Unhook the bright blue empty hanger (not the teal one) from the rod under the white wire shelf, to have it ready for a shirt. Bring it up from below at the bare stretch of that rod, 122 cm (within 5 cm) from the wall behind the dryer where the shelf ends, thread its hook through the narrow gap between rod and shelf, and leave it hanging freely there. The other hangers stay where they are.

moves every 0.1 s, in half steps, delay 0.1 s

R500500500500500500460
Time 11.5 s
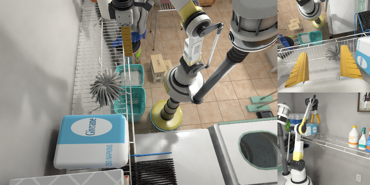C565 R485614357500600500509500400111e558617386

R502506492498500500460
R505516482496498500460
R511530466494498502500
R516540451490496504460
R518550439486496503460
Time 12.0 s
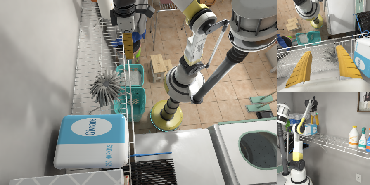C565 R487622349499600495511495401062e567615389

R519558429484494503466
R521566423484494503500
R523566421484494503500
R523566419482494503500
R523564423482494501500
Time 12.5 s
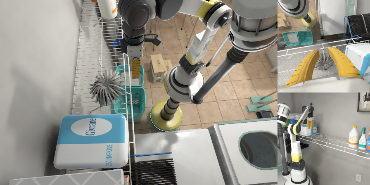C565 R492637331496598483516484403034e581613395

R521566421482494501500
R521566421482494503500
R521564421482494503500
R523564421482494503500
R521564421482494503500
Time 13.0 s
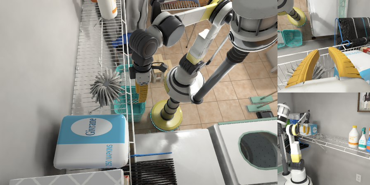C565 R498655310495595468522470407034e586614399

R521564423482494501500
R521566421482494501500
R521564423482494503500
R521564423482494503500
R521564423484494503500
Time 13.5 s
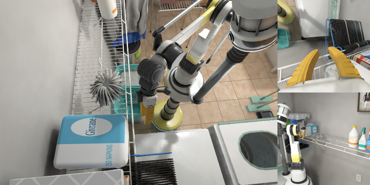C565 R504673289494589454528457414034e585614399

R519560427484496501500
R516552435486496501500
R514540448488496502500
R512530460490496502500
R507522474
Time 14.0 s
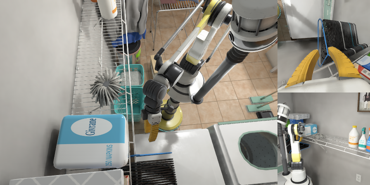C565 R508686273495583444532448421034e581613394

R503514484
R500506490498500500500
hold
hold
hold
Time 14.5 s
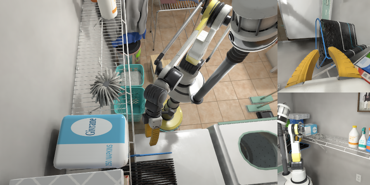C565 R509688271495582443532447421034e580613393

hold
R500512492
R503524484
R503538474
R501548466
R501556462
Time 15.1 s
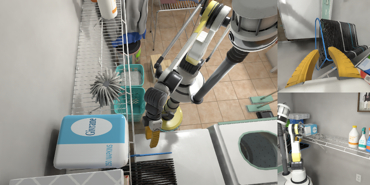C565 R509694267495582443532447422034e576614388

R501558462
R501552464
R499542470
R499538474
R499532478
